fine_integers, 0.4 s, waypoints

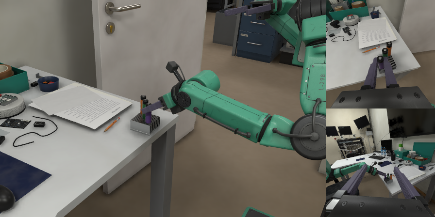R 345 -76 346, 38 92 -7, 90 -38 -22, 80. L 482 219 86, 80 -13 -59, -16 -99 0, 17. Camera 0 953 550, 45 -76 -47, -85 -52 4
34453,-7620,34613,-16116,-8433,-12957,8000,48165,21948,8565,27308,-2125,13864,1678

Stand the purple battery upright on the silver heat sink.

34450,-7614,34613,-16106,-8437,-12968,8000,48082,21924,8242,27393,-2176,13793,3578
